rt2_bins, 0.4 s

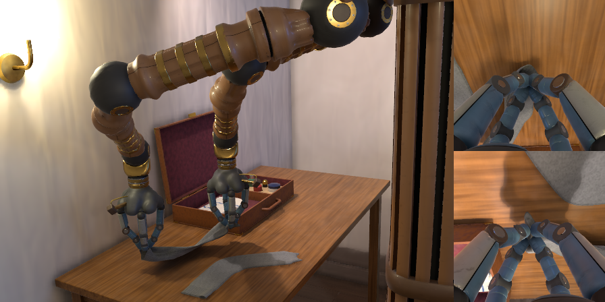R 500 -148 877, 0 0 -100, 84 55 0, 4, tips 0 -11 180, 14 1 180, 0 13 180, -15 1 180. L 676 88 877, 1 0 -100, 84 55 1, 2, tips 0 10 180, 10 -1 180, -1 -12 180, -10 -2 179. Base. Camera -106 1206 1484, 39 -89 -25, -92 -39 -5

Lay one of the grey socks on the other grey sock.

0 74 123 130 129 128 142 255 128 128 128 128 128 128 128 128 128 128 128 128 61 131 130 128 128 141 255 128 128 128 128 128 128 128 128 128 128 128 128 128 128 128
